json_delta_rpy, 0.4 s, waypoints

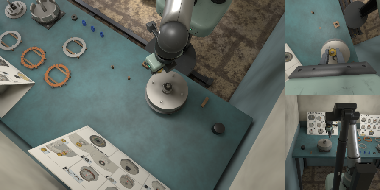R 502 167 186, -4 -13 -99, -94 33 0, 23. Camera 811 318 863, -27 -19 -94, -58 81 0

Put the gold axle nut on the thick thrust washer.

{"arm": {"position": {"x": -3.5, "y": 18.4, "z": 0.1}, "rotation": {"roll": 0.0, "pitch": 0.0, "yaw": 34.1}, "grip": 0.00}}
